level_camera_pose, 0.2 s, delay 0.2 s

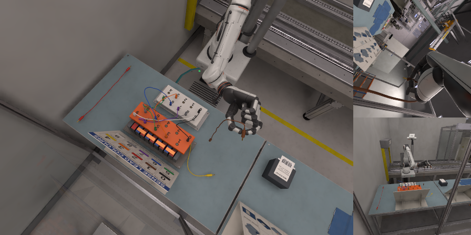R 288 690 196, -19 -16 -97, 97 -18 -15, 0, tips 25 51 155, 26 78 158, 9 63 92, -14 60 82, -31 58 74. Base. Camera 1113, 5 94 35, 100 -5 0
R572673299481484403597482485000t500500500i500500500m500500500r500500500l500500500 B500500500

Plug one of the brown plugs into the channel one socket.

R574690298499494400600497499000t500507497i501493496m500500497r499501498l500500499
